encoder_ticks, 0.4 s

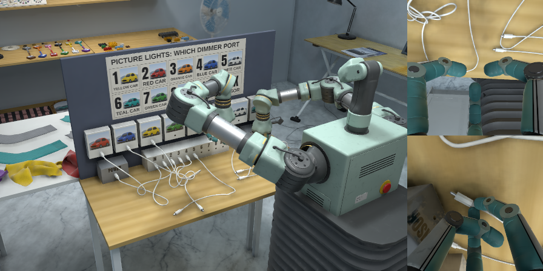R joints 94 19 -108 75 -114 91 72, 594 -124 16, 6 -6 -100, -72 69 -8, 14, tips 0 28 101, 7 3 146, -9 3 146. L joints 116 35 -107 104 -101 102 -27, 478 169 179, 0 1 -100, 50 -87 -1, 28, tips 0 22 133, 19 -11 132, -19 -11 132. Torso joints 280. Base. Camera -650 927 924, 76 -46 -47, -51 -86 0
3119,2269,821,2904,754,3079,2873,14,0,28,101,7,3,146,-9,3,146,3371,2451,830,3230,893,3204,1738,28,0,22,133,19,-11,132,-19,-11,132,280,0,0,2048

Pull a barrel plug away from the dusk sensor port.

3124,2267,819,2939,747,3072,2863,0,0,28,101,-3,2,142,2,2,141,3371,2451,830,3230,893,3204,1738,28,0,22,133,19,-11,132,-19,-11,132,280,0,0,2048
